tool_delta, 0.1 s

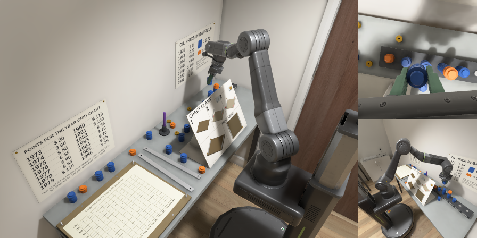R 191 822 1400, -24 97 9, 38 1 93, 33. Base. Camera 1011, 0 62 78, 100 -1 0

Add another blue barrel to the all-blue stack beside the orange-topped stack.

R490520508500500499467 B500500500
